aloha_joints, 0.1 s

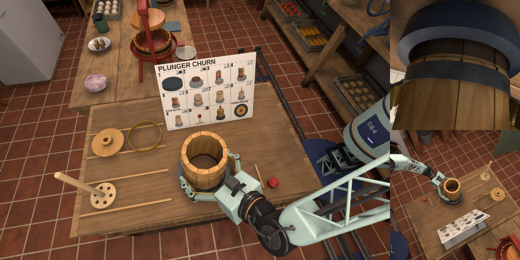R joints -21 59 93 -82 60 147, 961 55 919, 43 -75 -50, 87 50 0, 167. Torso joints 155. Camera 1009 291 1593, -6 -50 -86, -99 16 -2
[-0.374, 1.026, 1.619, -1.425, 1.044, 2.569, 0.95, 0.155]

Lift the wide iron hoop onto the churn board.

[-0.374, 1.023, 1.620, -1.424, 1.044, 2.567, 0.89, 0.155]
